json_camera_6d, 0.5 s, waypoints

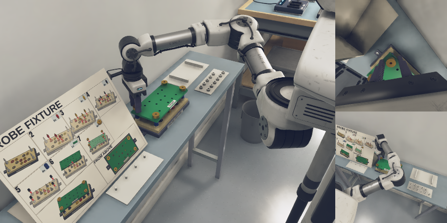R -115 -20 1039, 1 79 61, -45 -54 71, 37. Base. Camera 710, -1 -79 -61
{"arm": {"position": [-0.115, -0.020, 1.039], "rotation": [-0.891, 0.286, -0.352, -0.453, -0.544, 0.706], "gripper": 0.037}, "base": [0.000, 0.000, 0.000]}

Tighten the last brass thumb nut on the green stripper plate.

{"arm": {"position": [-0.114, -0.021, 1.038], "rotation": [-0.709, 0.439, -0.551, -0.705, -0.430, 0.564], "gripper": 0.035}, "base": [0.000, 0.000, 0.000]}
